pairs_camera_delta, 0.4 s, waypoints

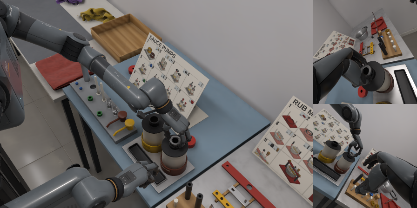R -44 239 941, 29 45 85, 71 -69 12, 70, tips 17 3 124, 27 90 125, 6 90 125, -13 40 67. L 71 134 1127, 0 69 73, -86 -37 35, 33, tips 17 -21 123, 26 -71 125, 6 -70 124, -14 -43 56. Base. Camera 1967, 0 -68 -74

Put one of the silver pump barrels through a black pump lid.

R: position x=+0 y=+0 z=+0 grip=-1 thumb thumb_x=+0 thumb_y=+1 thumb_z=+0 index index_x=+0 index_y=+0 index_z=+0 middle middle_x=+0 middle_y=+0 middle_z=+0 ring ring_x=+0 ring_y=+0 ring_z=-1 | L: position x=+0 y=+2 z=+3 grip=-15 thumb thumb_x=+2 thumb_y=-25 thumb_z=-7 index index_x=-1 index_y=+14 index_z=-3 middle middle_x=+0 middle_y=+12 middle_z=-4 ring ring_x=+0 ring_y=+0 ring_z=+0 | base forward=+0 left=+0 turn_left=+0.0
